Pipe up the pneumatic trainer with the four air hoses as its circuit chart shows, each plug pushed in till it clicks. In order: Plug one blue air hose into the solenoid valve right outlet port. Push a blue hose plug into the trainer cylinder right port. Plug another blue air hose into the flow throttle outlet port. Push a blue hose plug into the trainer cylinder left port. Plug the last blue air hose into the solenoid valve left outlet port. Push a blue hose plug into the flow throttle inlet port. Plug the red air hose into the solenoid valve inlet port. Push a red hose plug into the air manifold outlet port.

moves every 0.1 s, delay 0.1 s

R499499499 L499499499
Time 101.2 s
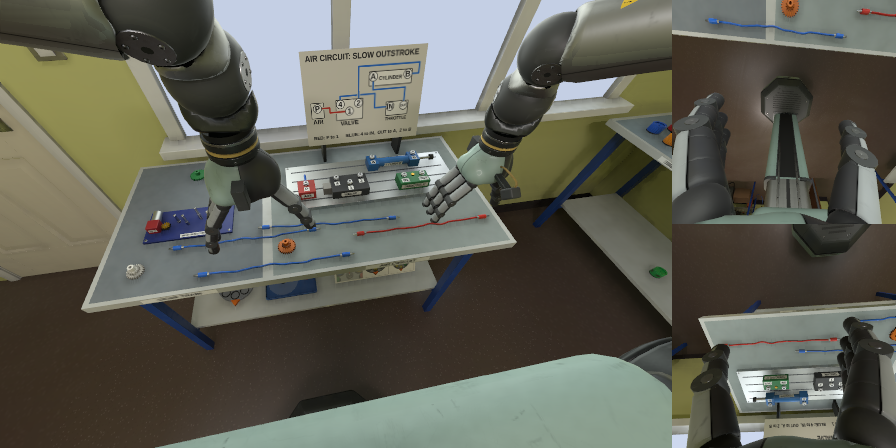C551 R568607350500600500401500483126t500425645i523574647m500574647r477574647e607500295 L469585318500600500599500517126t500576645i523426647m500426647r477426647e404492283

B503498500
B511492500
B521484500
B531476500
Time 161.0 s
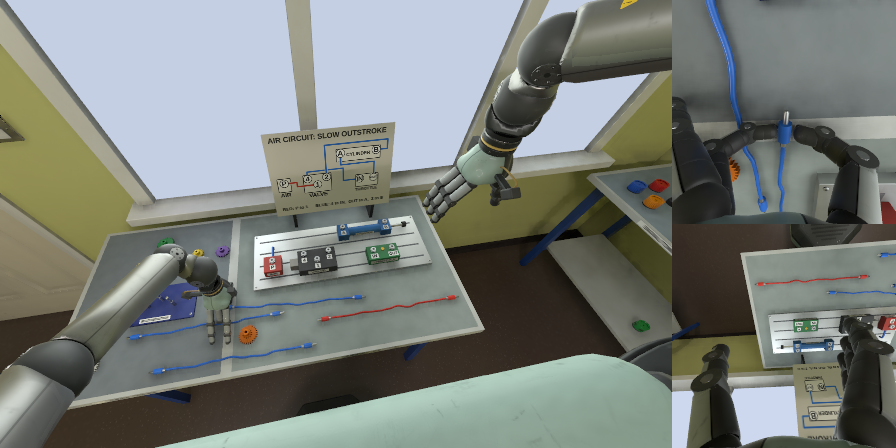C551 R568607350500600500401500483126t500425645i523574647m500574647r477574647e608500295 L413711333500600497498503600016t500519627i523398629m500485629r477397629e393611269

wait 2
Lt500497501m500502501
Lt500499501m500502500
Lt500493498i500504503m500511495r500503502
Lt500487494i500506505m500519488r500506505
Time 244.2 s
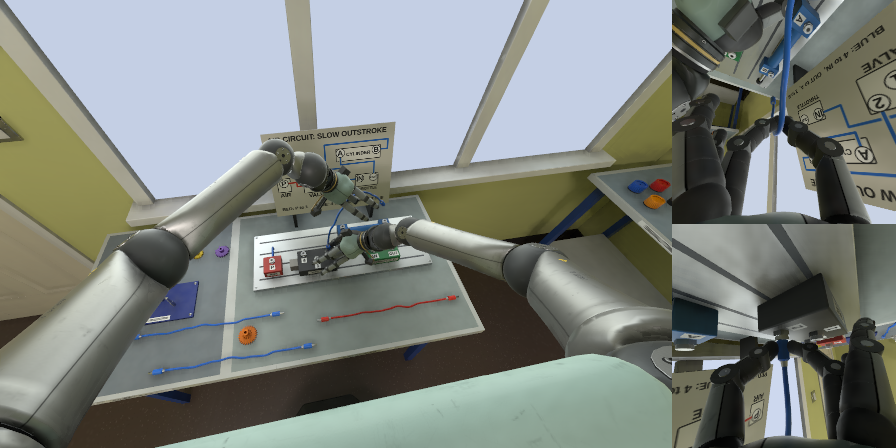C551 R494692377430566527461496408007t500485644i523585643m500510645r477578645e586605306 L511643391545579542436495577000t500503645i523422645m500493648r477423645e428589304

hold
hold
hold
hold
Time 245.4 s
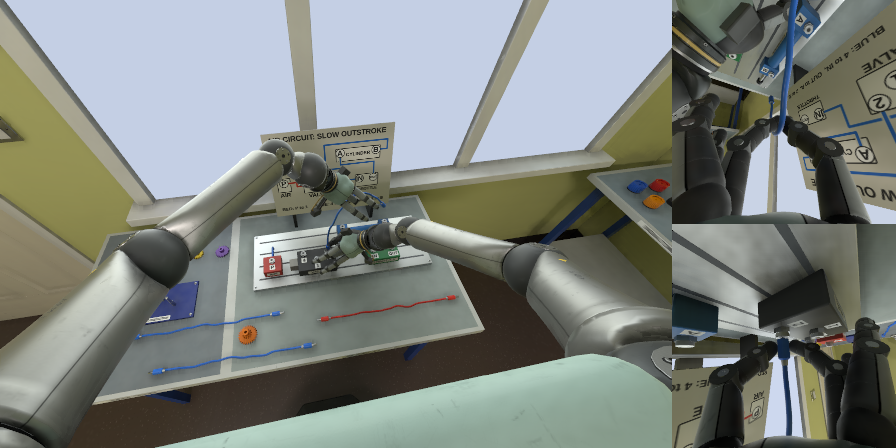C551 R493691378430566527461496408012t500483644i523585642m500513646r477578645e586605307 L510643391545579542436495577000t500503645i523422645m500493648r477423645e428589304

Rt500492500i500507495m500508499r500510495
Rt500492501i500511493m500511500r500514492
Ri500508494m500507501r500516490
R500500498t500498501i500511491r500513491
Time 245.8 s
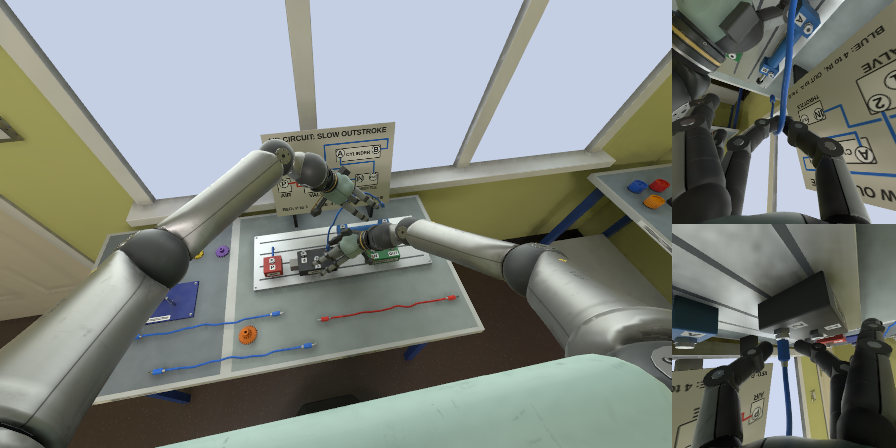C551 R494692378430566527461496408028t500477645i523593637m500522646r477592638e586605307 L511643391545579543436495577000t500503645i523422645m500493648r477423645e428589304

Ri500509493r500510492
Ri500507494r500506495
Ri500504497
Rr500502498
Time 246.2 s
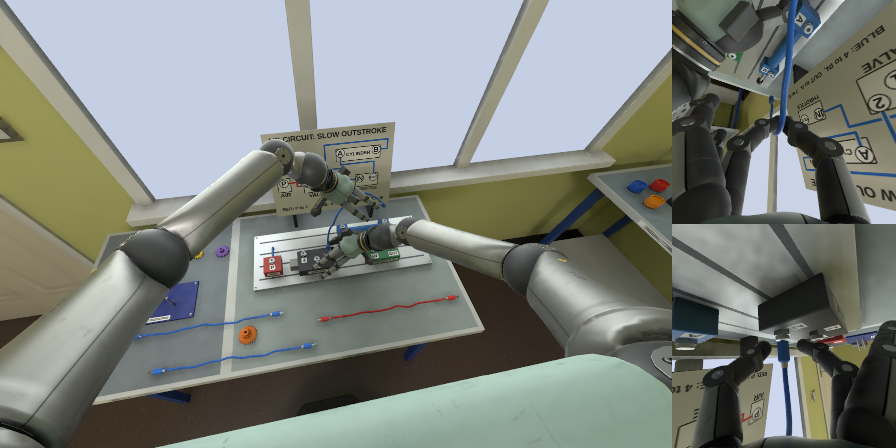C551 R494692378430566527461496408029t500476645i523600631m500522647r477602630e586605307 L511643391545579543436495577000t500503645i523422645m500493648r477423645e428589304

Ri500503497
R500498497i500502498
R505497492i500502498
R512496486i500503497
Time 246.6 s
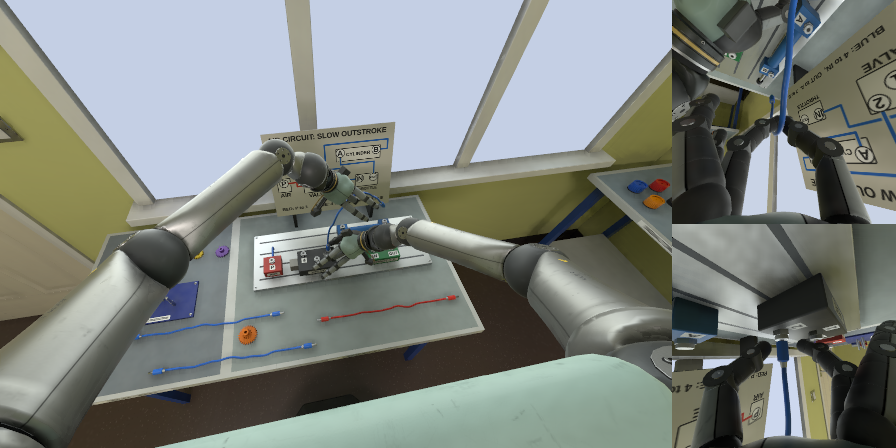C551 R495691376430566527461496408029t500476645i523600631m500522647r477602629e588605306 L511643391545579542436495577000t500503645i523422645m500493648r477423645e428589304

R519494482
R525491483501501499500
R529490487502502498500
R529489492502503498500
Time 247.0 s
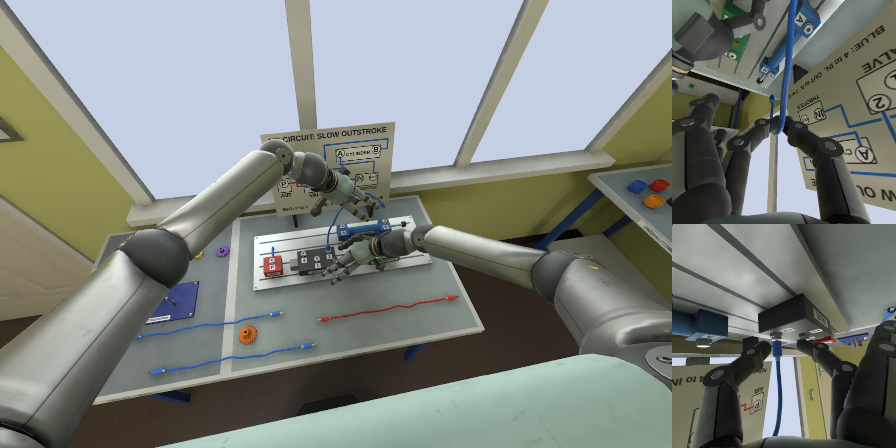C551 R505688370431567529459498409029t500476645i523601631m500522647r477602629e599602300 L510643391545579543436495577000t500503645i523422645m500493648r477423645e428589304

R530490495502503497500
R530489498503503497500
R530488500503503497500
R530488502503504497500e518485494 L499499498
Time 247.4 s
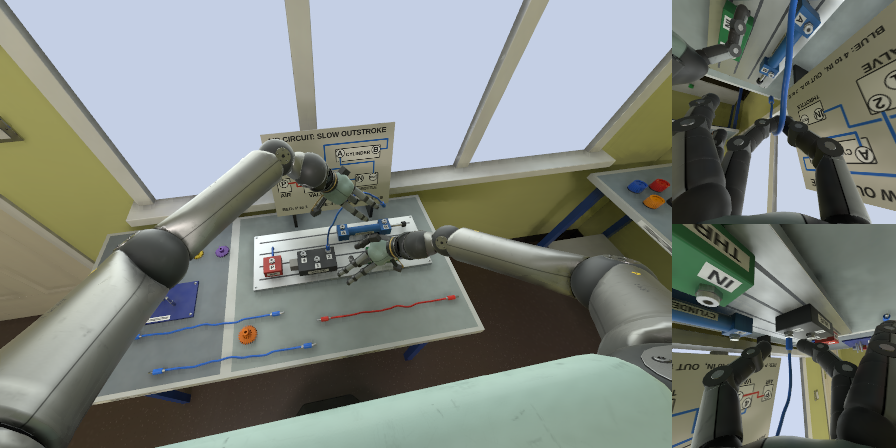C551 R518684369436568535455503411029t500476645i523601631m500522647r477602629e610597295 L510643391545579542436495577000t500503645i523422645m500493648r477423645e428589304

R529489506504505496500 L500500498501501501500
R528489510504505496500 L501502499502502502500
R527489511504504496500 L503503500503503502500
R526489513504505496500 L504505500503504502500
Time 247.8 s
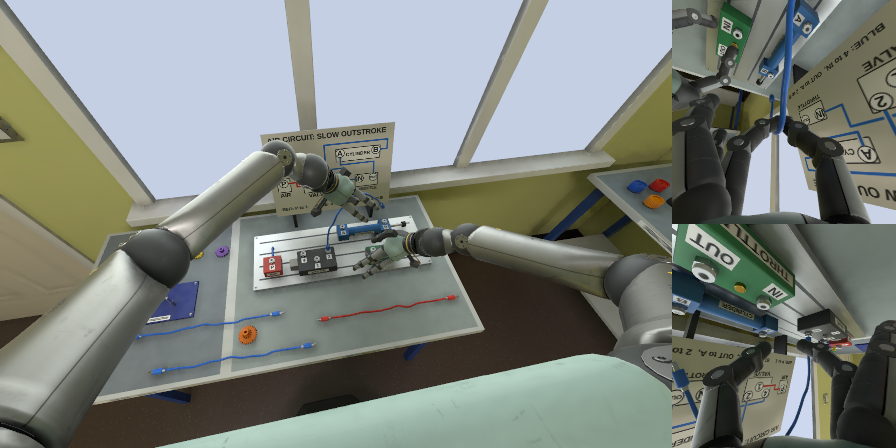C551 R531680374443570543449511415029t500476645i523601631m500522647r477602629e616591293 L511644392544578543438492578000t500503645i523422645m500493648r477423645e428589304

R526490515504505495500 L504505499503505502500
R524491518504506495500 L505505499504505502500
R521494522505507494500 L505505499504504502500
R516496525506508493500 L504506499504504502500
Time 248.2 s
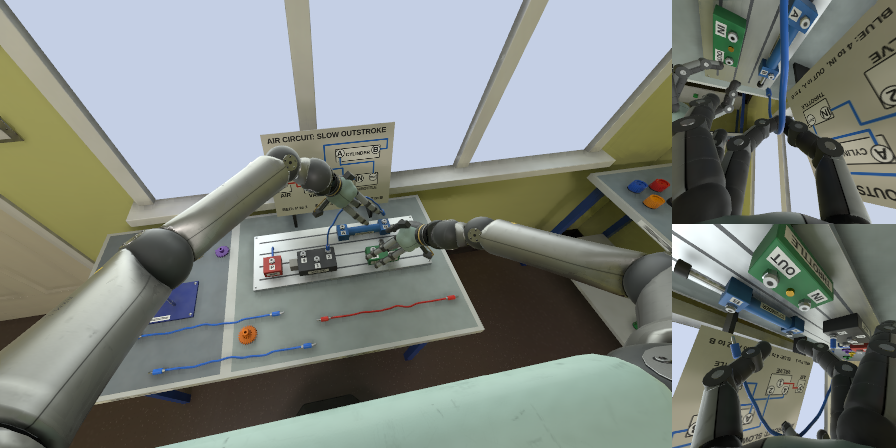C551 R542677382452571552443520420029t500476645i523601631m500522647r477602629e618588292 L513647392545578544444486582000t500503645i523422645m500493648r477423645e429589304

R511498528507508493500 L504505500503504502500
R506500527506507493500 L503505500503504502500
R502501522505506494500 L503503499503503502500
R500501514503504496500 L501502498
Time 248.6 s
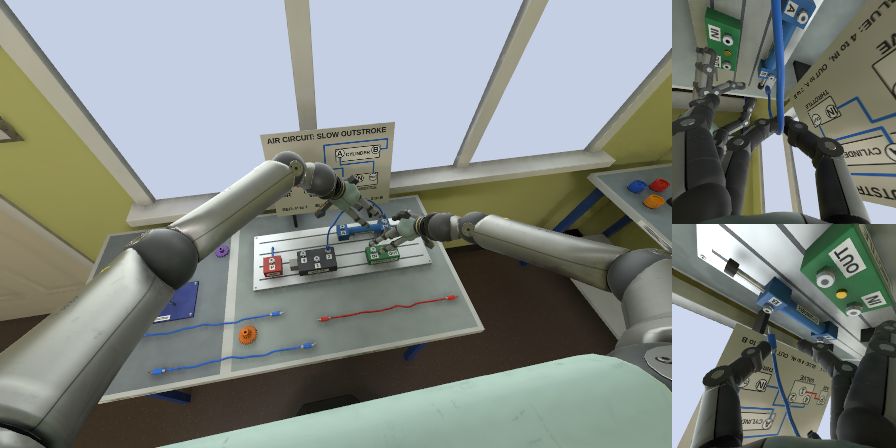C551 R546677394465570562438532429029t500476645i523601631m500522647r477602629e614591295 L515650392545577545449480584000t500503645i523422645m500493648r477423645e431589304

R499500505 L500500498501501500500
R500499501501501500500
R499498499
hold
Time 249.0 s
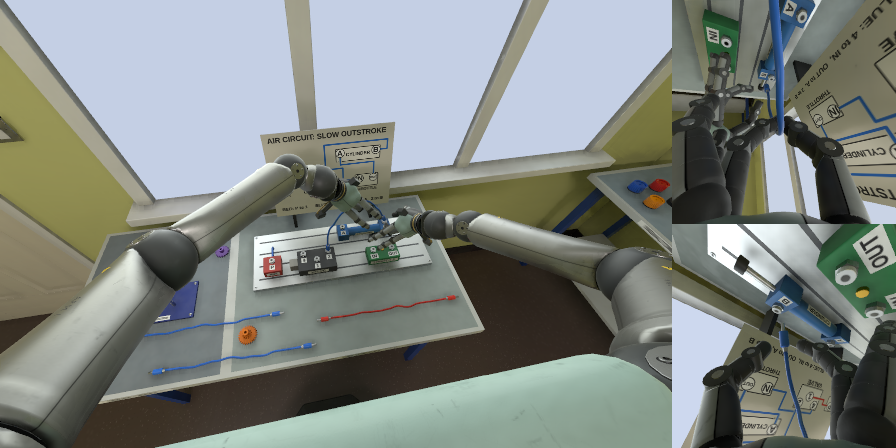C551 R546677396467570564437534430029t500476645i523601631m500522647r477602629e613592296 L516650392545577545450479584000t500503645i523422645m500493648r477423645e431589304

hold
hold
L499498498
R499499498
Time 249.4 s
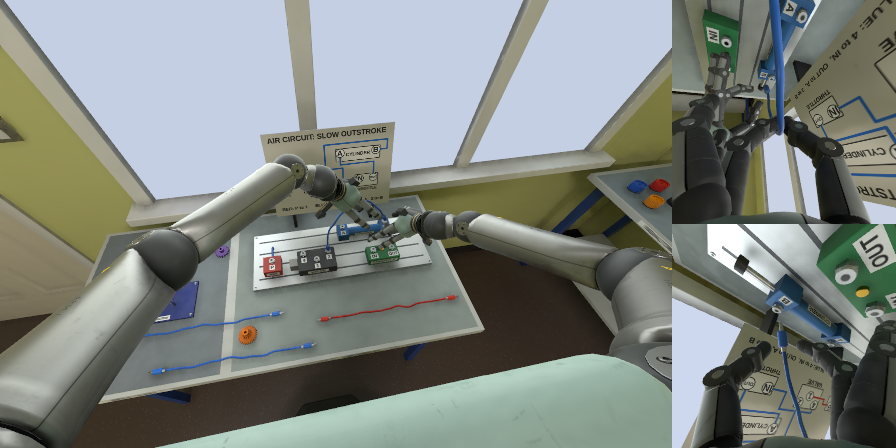C551 R546677396467570564437534430029t500476645i523601631m500522647r477602629e613592296 L516650392545577545450479584000t500503645i523422645m500493648r477423645e431589304

hold
hold
hold
hold
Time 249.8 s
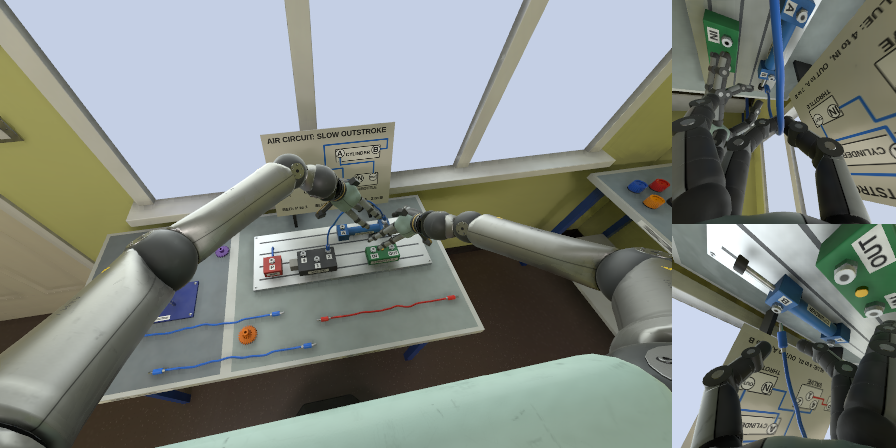C551 R546677396467570564437534430029t500476645i523601631m500522647r477602629e613592296 L516650392545577545450479584000t500503645i523422645m500493648r477423645e431589304

hold
hold
hold
hold
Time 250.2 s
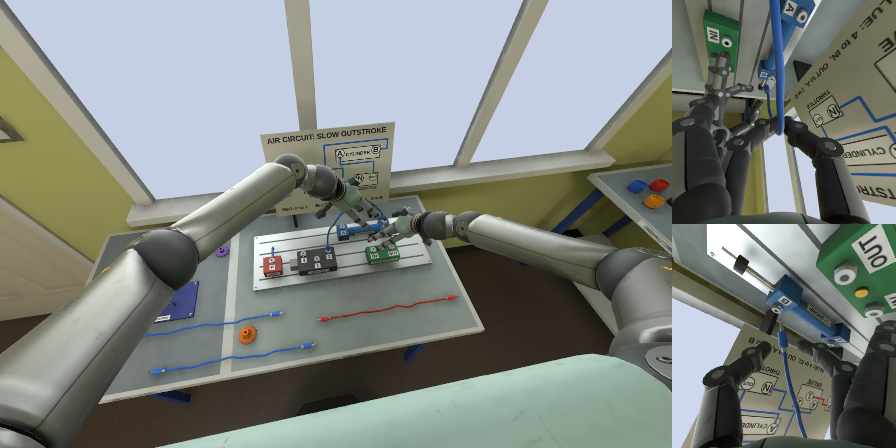C551 R546677395467570564437534430029t500476645i523601631m500522647r477602629e613592296 L516650392545577545450479584000t500503645i523422645m500493648r477423645e431589304

hold
hold
hold
hold
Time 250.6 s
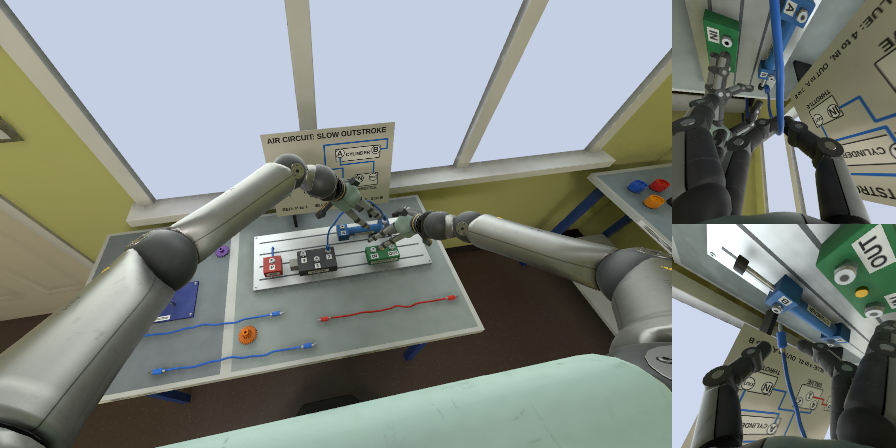C551 R546677395467570564437534430029t500476645i523601631m500522647r477602629e613592296 L516650392545577545450479584000t500503645i523422645m500493648r477423645e431589304

hold
hold
hold
hold
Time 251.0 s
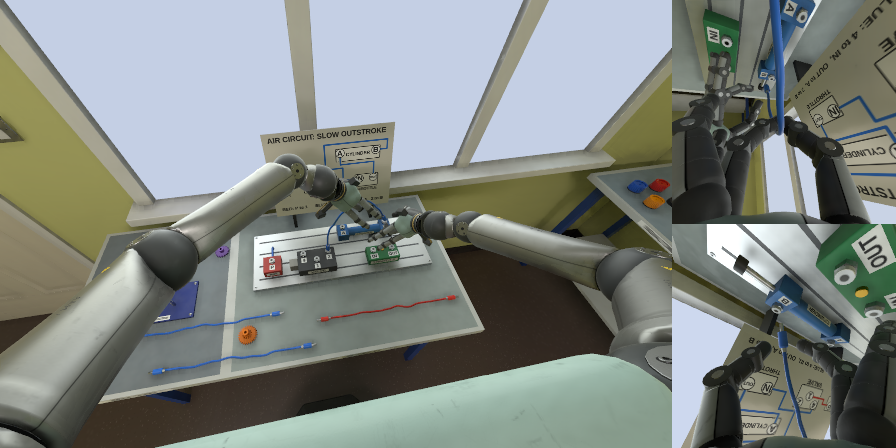C551 R546677395467570564437534430029t500476645i523601631m500522647r477602629e613592296 L516650392545577545450479584000t500503645i523422645m500493648r477423645e431589304

hold
hold
hold
hold
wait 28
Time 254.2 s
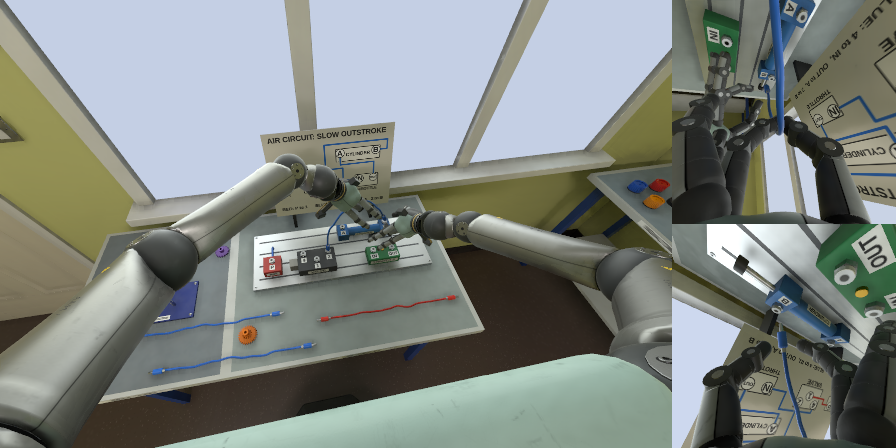C551 R546677395467570564437534430029t500476645i523601631m500522647r477602629e613592296 L516650392545577545450479584000t500503645i523422645m500493648r477423645e431589304

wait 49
R498501499500500499500
R496504500500501498500
R494506502500501496500
R494507503500501495500
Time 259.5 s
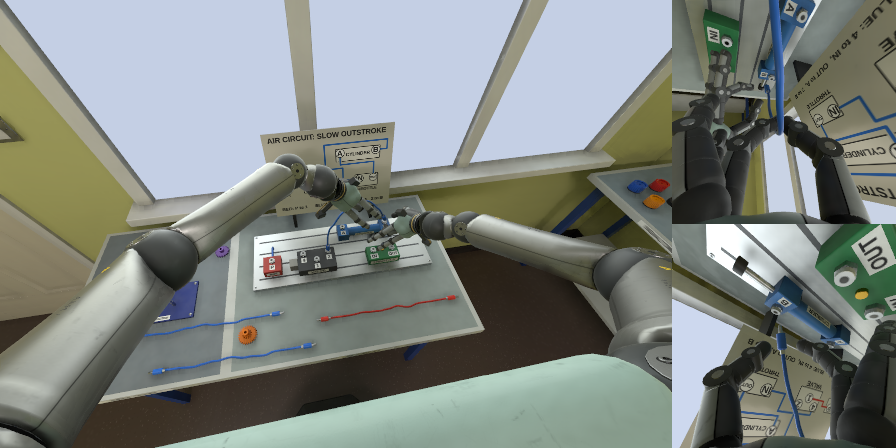C551 R545679396469570564437535431029t500476645i523601631m500522647r477602629e611593297 L516650392545577545450479584000t500503645i523422645m500493648r477423645e431589304

R494505505499502496500
R494503506499502496500
R494500508
R494500508
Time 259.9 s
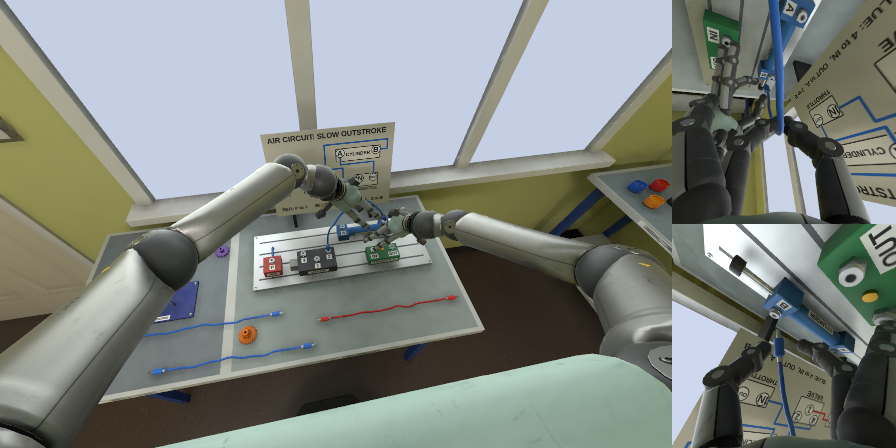C551 R543681399474573564438538432029t500476645i523601631m500522647r477602629e607595300 L516650392545577545450479584000t500503645i523422645m500493648r477423645e431589304

R496498507
R497498505
hold
hold
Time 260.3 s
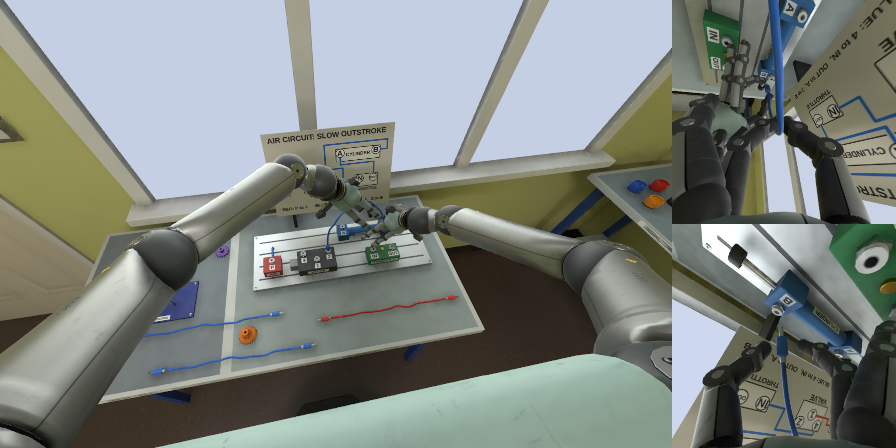C551 R542681402475573564438538432029t500476645i523601631m500522647r477602629e604595302 L516650392545577545450479584000t500503645i523422645m500493648r477423645e431589304

hold
hold
hold
hold
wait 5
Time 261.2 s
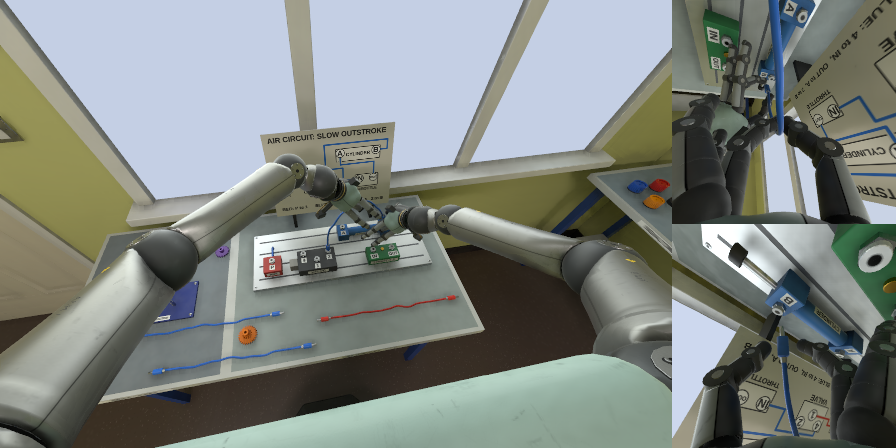C551 R542681402475573564438538432029t500476645i523600631m500522647r477602629e605595302 L516650392545577545450479584000t500503645i523422645m500493648r477423645e431589304

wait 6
Rt500503500i500502498m500498500
R499499499t500506500m500495500
R499499500
Rt500506500m500495500
Rt500506500m500495500
Rt500505500m500495500
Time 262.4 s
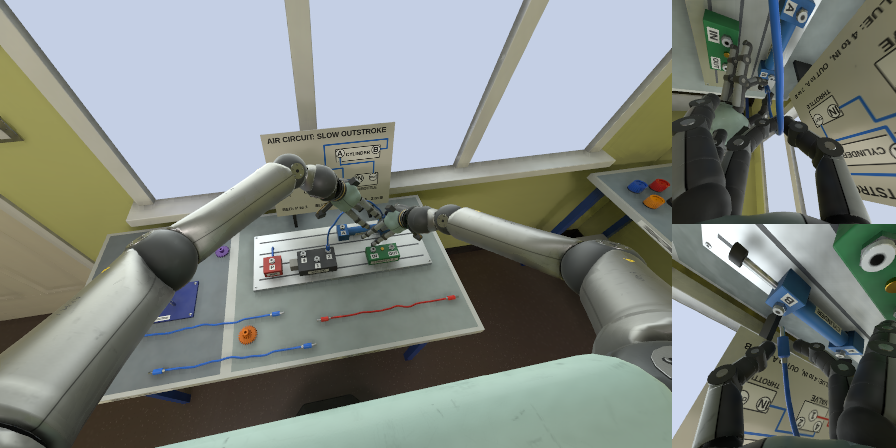C551 R542681402475573564438538432017t500482645i523600632m500517647r477602629e604595302 L516650392545577545450479584000t500503645i523422645m500493648r477423645e431589304

Rt500506500m500495500
Rt500503500m500498500
Rt500511495i500501499m500482492r500498502
Rt500521489i500498501m500467481r500495504
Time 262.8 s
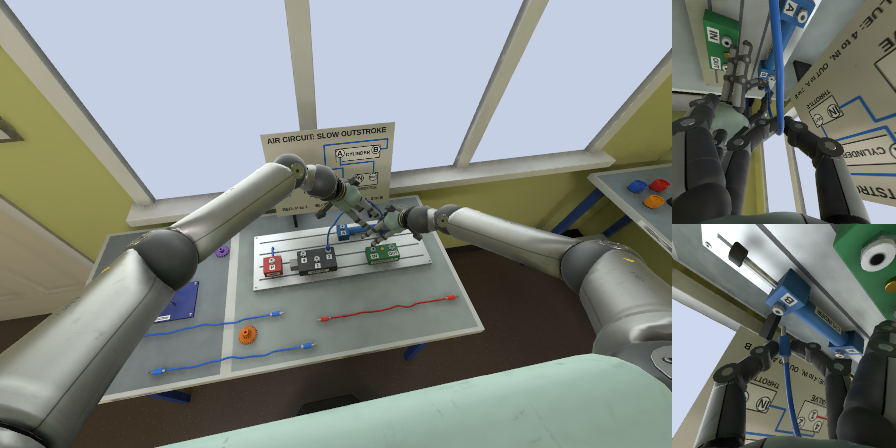C551 R542681402475573564438538432011t500486646i523600632m500515647r477602629e604595302 L516650392545577545450479584000t500503645i523422645m500493648r477423645e431589304

Rt500528483i500495504m500459471r500494505
Ri500494504r500494505
Rt500527484i500496503m500459472r500494505
Ri500498502r500493505
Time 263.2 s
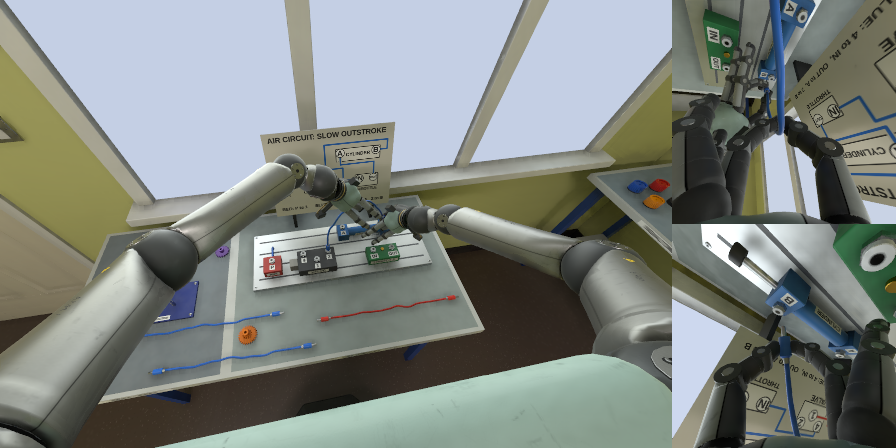C551 R542681402475573564438538432007t500489644i523591639m500513646r477596634e604595302 L516650392545577545450479584000t500503645i523422645m500493648r477423645e431589304

Rt500526485r500493504
Rr500493504
Ri500499500r500493504
R500499501499500502500i500498501r500493504 L500500499
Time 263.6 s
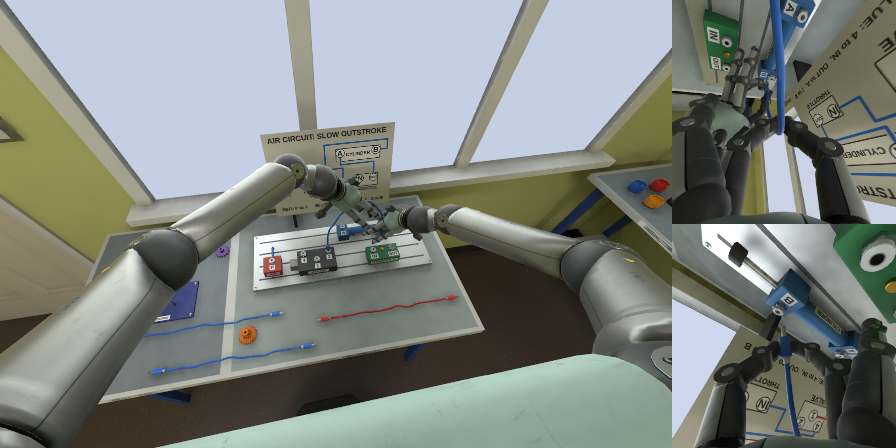C551 R542681402475573564438538432007t500489644i523590640m500513646r477588640e604595302 L516650392545577545450479584000t500503645i523422645m500493648r477423645e431589304

R502499504498500504500i500496502r500493504 L500501499
R503499506498499506500i500495503r500493503 L501502499
R504500507497499507500 L501503500
R504500507496499508500i500496502 L502503500
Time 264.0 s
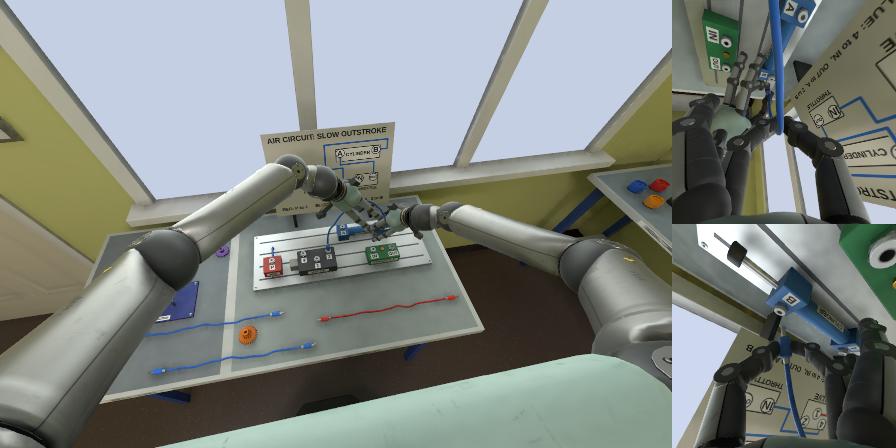C551 R543682404469573561436532430007t500489644i523585642m500513646r477579644e603595303 L516651392545577545450479584000t500503645i523422645m500493648r477423645e432589304

R503500506496499508500 L502502500
R503501505497500508500 L502503499
R503501504497500508500i500498501 L501503499
R502502503496499508500 L501503500
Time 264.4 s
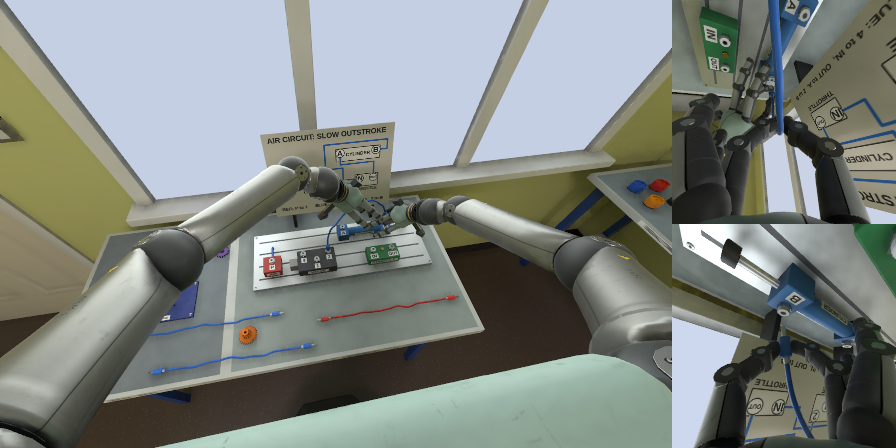C551 R544683407460572557433520428007t500489644i523582644m500513646r477577645e601596304 L518653393545577545450480584000t500503645i523422645m500493648r477423645e434590304

R501502502496499508500 L501502500
R501502500496499508500 L501502500
R501502500496500508500 L502502500
R500503499496500508500 L503503500
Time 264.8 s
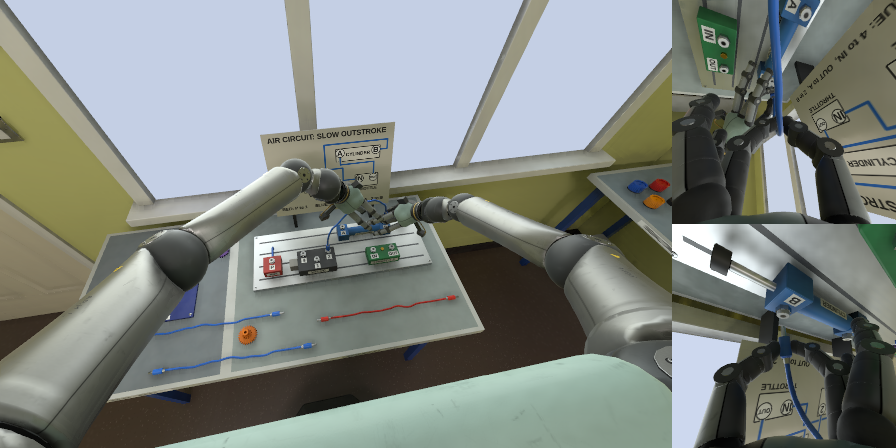C551 R545684409450569552433507427007t500489644i523580644m500513646r477577645e598597306 L518654394545577545450479584000t500503645i523422645m500493648r477423645e436590304

R499504498497499507500 L502503500
R500503498498499506500
R499501498498500504500 L500500499
hold
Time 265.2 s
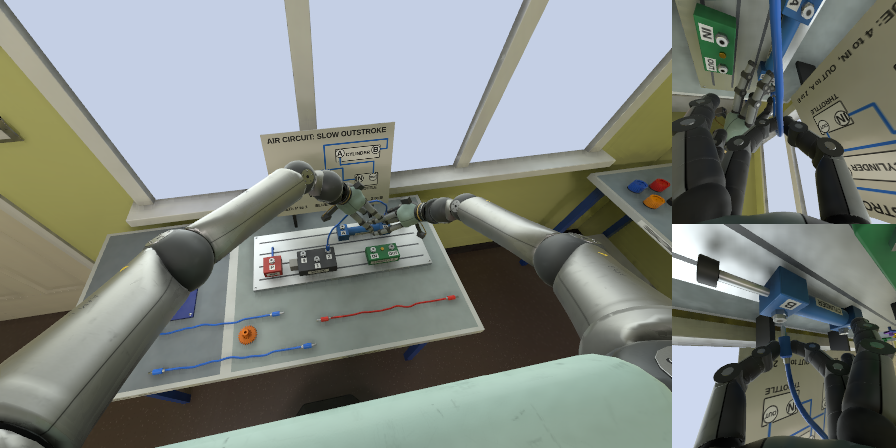C551 R545686408443566549433497426007t500489644i523580644m500513646r477577645e595598307 L519656394545577545450479584000t500503645i523422645m500493648r477423645e437590304

hold
hold
hold
hold
hold
hold
hold
L499499498
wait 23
R500500501 L499499498
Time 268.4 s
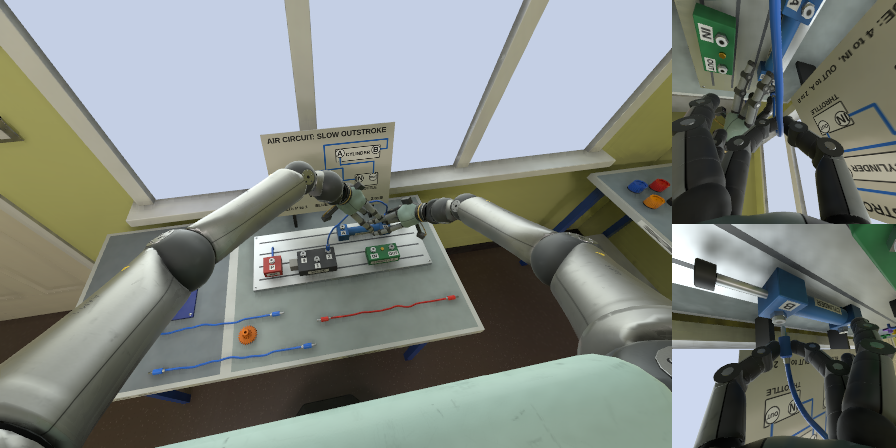C551 R545686408443566549433496426006t500489644i523580644m500513646r477577645e595598307 L520656394545577545450479584000t500503645i523422645m500493648r477423645e437590304

R500501503 L499500498
R499500502
R499500500 L499500498
R500500498
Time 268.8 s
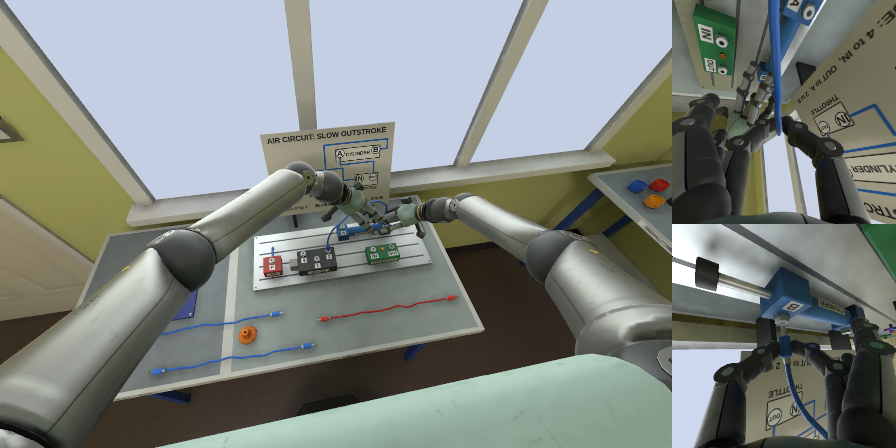C551 R545687410443566549433496426006t500489644i523580644m500513646r477577645e593598309 L520656394545577545450479584000t500503645i523422645m500493648r477423645e438590304

R500500498 L499499498
R500500498 L499499498
R499501498 L499500498
R498501498
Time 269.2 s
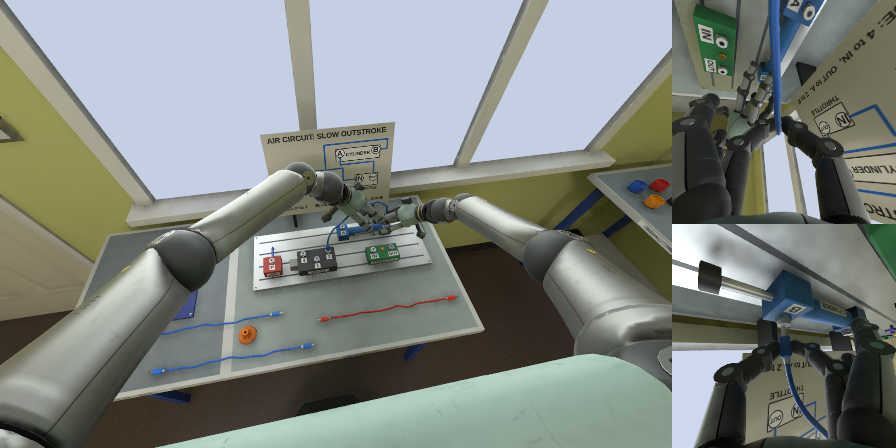C551 R546688410443566549433496426006t500489644i523580644m500513646r477577645e592598309 L520656394545577545450479584000t500503645i523422645m500493648r477423645e437590304

R498501498 L499500499
R499500498 L499500499
R500501498 L499500498
Rt500525486i500499500m500458471 L499500498
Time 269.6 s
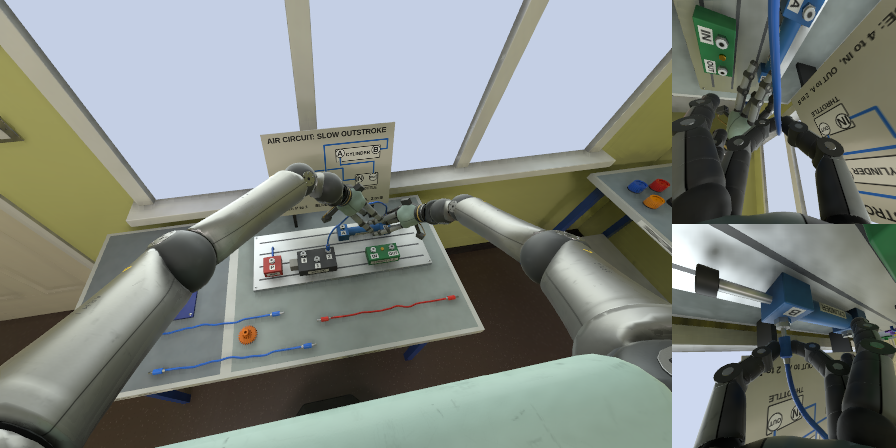C551 R545689410443566549433496426006t500489644i523580644m500513646r477577645e591598309 L520657394545577545450479584000t500503645i523422645m500493648r477423645e438590304

R499502499
hold
Ri500498501
hold
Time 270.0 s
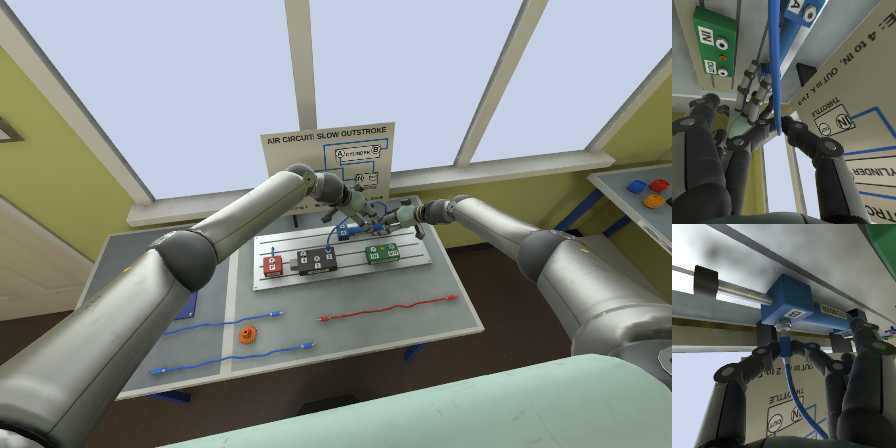C551 R545689410443566549433496426006t500489644i523579644m500513646r477577645e590599310 L520657394545577545450479584000t500503645i523422645m500493648r477423645e438590304

hold
hold
hold
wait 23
R500502498
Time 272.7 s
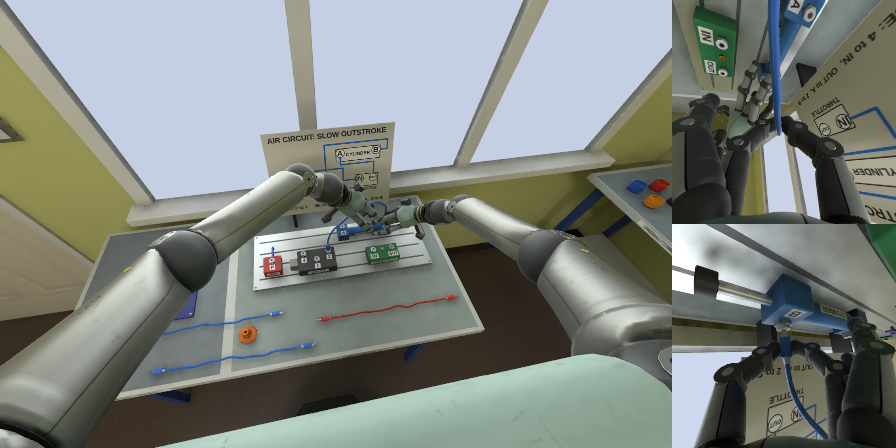C551 R545689410443566549433496426006t500489644i523577645m500513646r477577645e590599310 L520657395545577545450479584000t500503645i523422645m500493648r477423645e438590304

R500503498 L499500499
R500504498
R500504498
R500505497 L500500498
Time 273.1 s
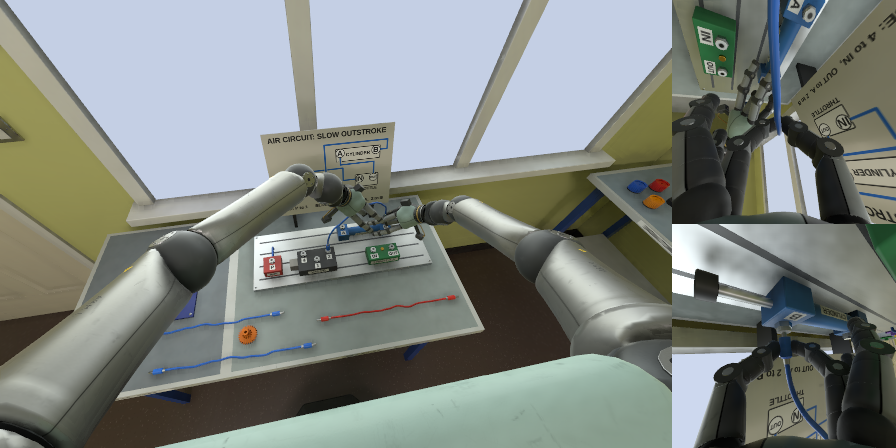C551 R545690410443566549433496426006t500489644i523577645m500513646r477577645e589599310 L520658395545577545450479584000t500503645i523422645m500493648r477423645e438590305

R500505498 L500501499
R500506498 L499501499
R500507498 L499501499
R500508497 L499501500
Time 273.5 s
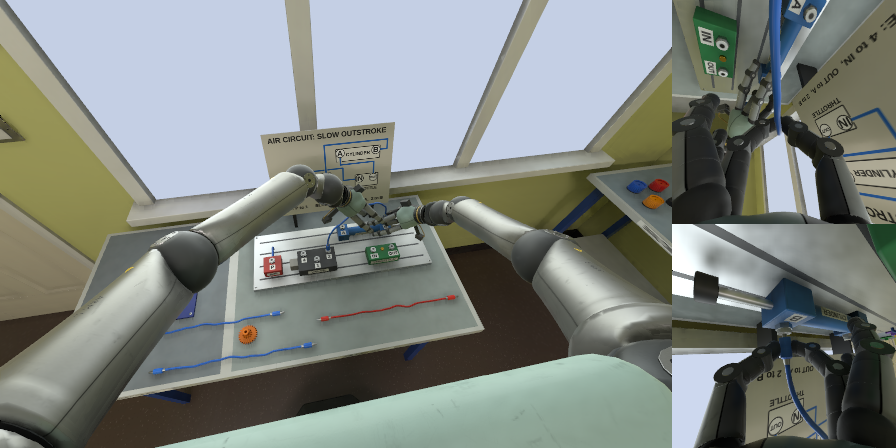C551 R545691411442565549433496426006t500489643i523577645m500513646r477577645e588599311 L520658395545577545450479584000t500503645i523422645m500493648r477423645e439590305

R500509497 L499501500
R500510497 L499501500
hold
Rt500523488
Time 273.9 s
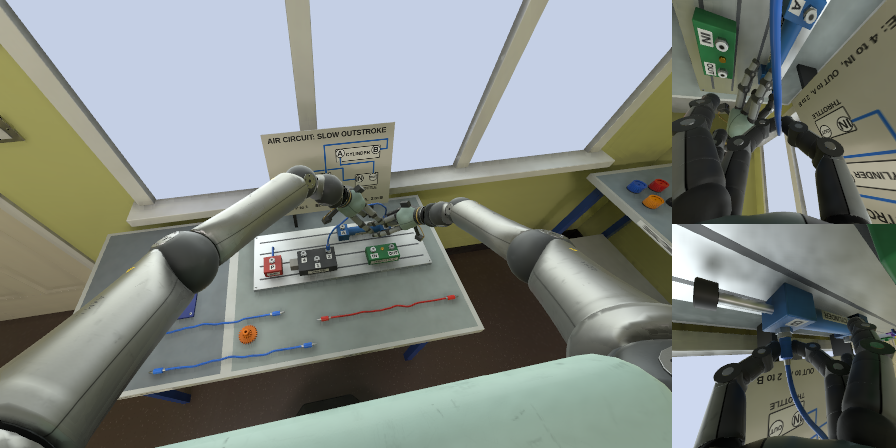C551 R545692411442565549433496426006t500490643i523577645m500513646r477577645e587600311 L520659395545577545450479584000t500503645i523422645m500493648r477423645e439590305

R500507497
hold
hold
hold
hold
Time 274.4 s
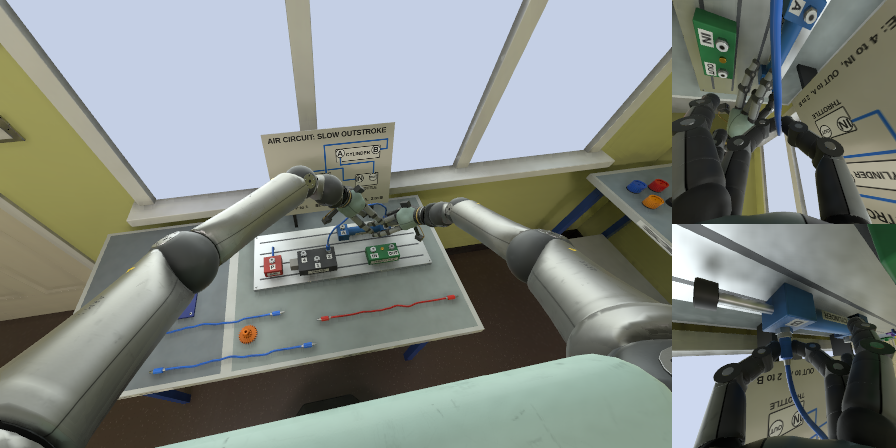C551 R546692411442565549433496426006t500489643i523577645m500513646r477577645e586600312 L520659395545577545450479584000t500503645i523422645m500493648r477423645e439590305

L500500500
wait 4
L499500500
hold
hold
hold
R500506497
R499504497m500458470
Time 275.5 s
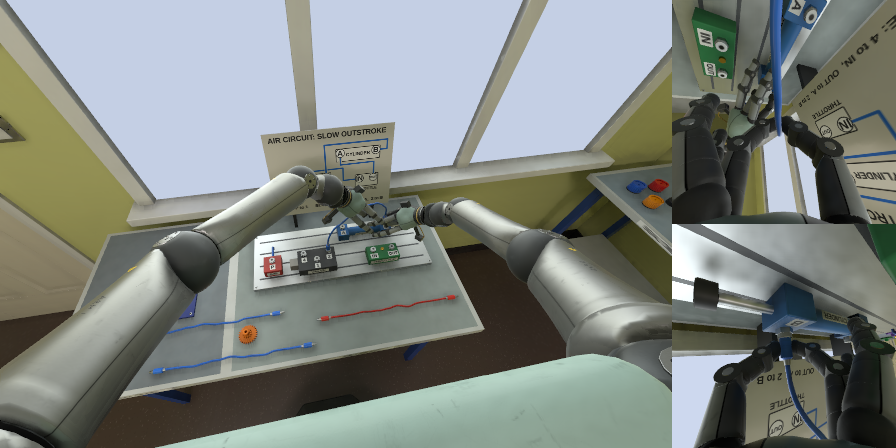C551 R546692411442565549433496426006t500489643i523577645m500513646r477577645e587600312 L520659395545577545450479584000t500503645i523422645m500493648r477423645e440590305

R499501498
R499499498
R500497498 L499499499
R500496498
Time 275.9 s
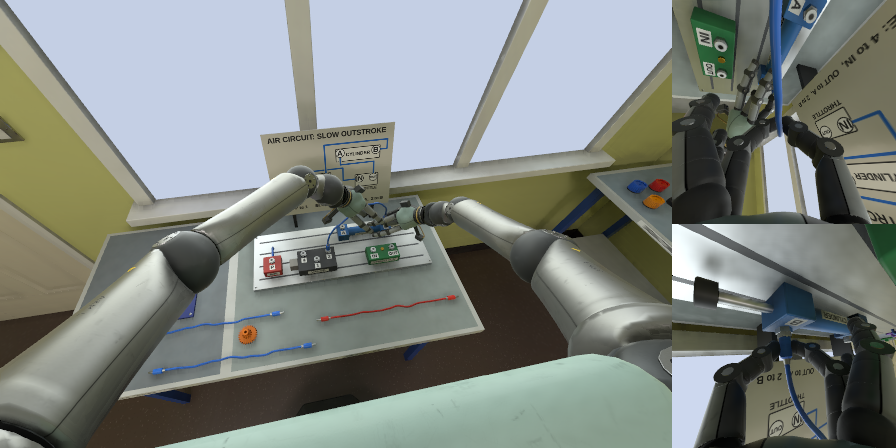C551 R545691410443566549433496426006t500489644i523577645m500513646r477577645e588599310 L520659395545577545450479584000t500503645i523422645m500493648r477423645e439590304

R500495498
R499494498
hold
hold
